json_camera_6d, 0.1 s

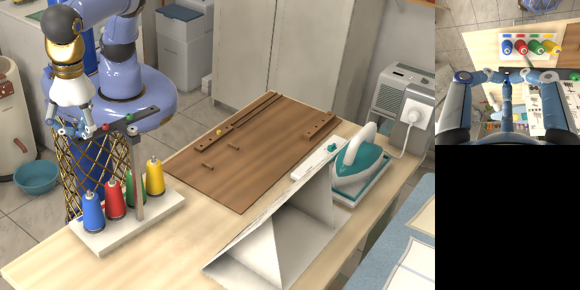R -304 -26 1037, -4 80 59, 97 -12 23, 10, tips 0 -14 132, 11 6 132, -12 6 132. Base. Camera 916, 4 -80 -59
{"arm": {"position": [-0.304, -0.026, 1.037], "rotation": [-0.257, -0.581, 0.773, 0.966, -0.125, 0.228], "gripper": 0.010, "thumb": [0.000, -0.014, 0.132], "index": [0.011, 0.006, 0.132], "middle": [-0.012, 0.006, 0.132]}, "base": [0.000, 0.000, 0.000]}

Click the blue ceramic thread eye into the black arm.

{"arm": {"position": [-0.304, -0.022, 1.040], "rotation": [-0.257, -0.581, 0.773, 0.966, -0.125, 0.227], "gripper": 0.000, "thumb": [0.000, -0.008, 0.129], "index": [0.005, 0.000, 0.128], "middle": [-0.006, 0.001, 0.127]}, "base": [0.000, 0.000, 0.000]}
